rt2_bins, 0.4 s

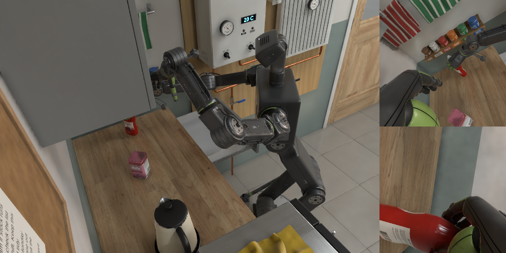R 794 -92 1053, 75 -24 -61, 31 95 1, 42, tips 15 18 124, 21 76 125, 4 74 125, -12 69 121, -28 71 109. L 471 204 1385, 4 -5 -100, -75 66 -7, 96, tips 15 12 123, 21 -106 124, 4 -106 125, -13 -107 122, -28 -104 102. Base. Camera 192 1170 2002, 16 -76 -62, -99 -13 -9

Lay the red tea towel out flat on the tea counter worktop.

0 128 128 120 128 128 128 184 128 128 128 128 128 128 128 128 128 128 128 128 128 128 128 128 128 128 128 128 128 0 128 128 128 128 128 128 128 128 128 128 128 128 128 128 128 128 128 128
